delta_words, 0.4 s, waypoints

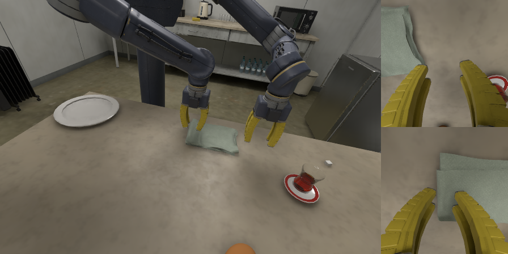R 47 417 543, 0 100 0, 97 0 -23, 33. L 271 382 443, 2 100 -2, 97 -2 -23, 57. Camera 453, 6 62 79, 100 -9 0

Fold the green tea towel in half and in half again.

R away 1 tipaway 0 close 1 L right 60 up 47 away 55 tipaway 1 tipleft 1 close 1
